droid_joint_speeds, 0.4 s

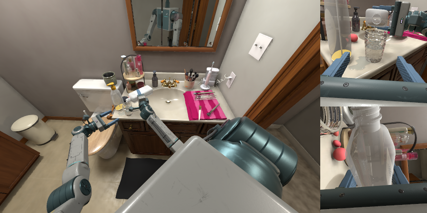R joints 11 10 96 -43 -27 -39, 714 -383 128, 94 -34 -1, 0 -1 100, 55. L joints 43 -15 34 79 -75 79, 705 -157 65, 3 -100 -5, -100 -3 0, 94. Torso joints 743. Camera 115 -57 657, 52 -48 -70, -67 -74 0

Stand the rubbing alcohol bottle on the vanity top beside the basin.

[0.00, 0.00, 0.00, 0.13, -0.05, 0.09, 0.54, 0.00, 0.00, 0.00, 0.00, 0.00, 0.00, 0.15, 0.000]
